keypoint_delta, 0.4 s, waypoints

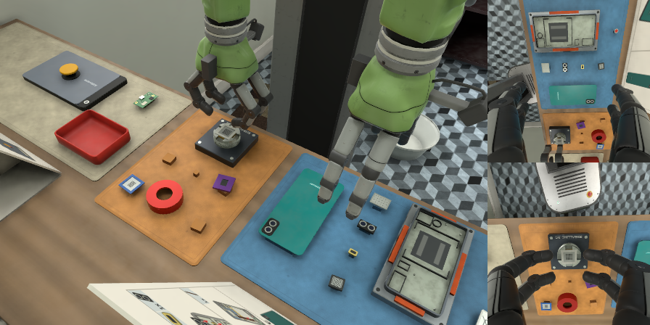R -22 433 509, 0 100 0, 83 0 -56, 40, tips 18 -28 131, 18 28 131, -18 28 131, -18 -28 131. L 158 354 326, 0 100 0, -60 0 -80, 126, tips 18 74 147, 18 -74 147, -18 -74 147, -18 74 147. Camera 497, 1 74 68, 100 -1 0

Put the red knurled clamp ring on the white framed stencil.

R499498498488500508510500493t500490510i500512510m500512510r500489510 L500500500
